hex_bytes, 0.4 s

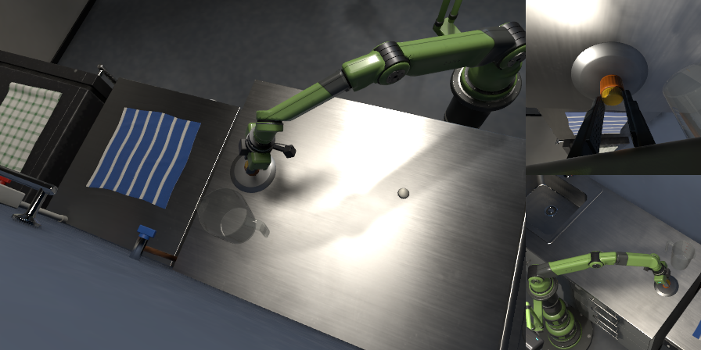R -220 936 392, -41 91 -4, 11 0 -99, 30. Camera 977, -18 92 35, 98 19 0

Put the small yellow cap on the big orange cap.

8008008008008008008F1
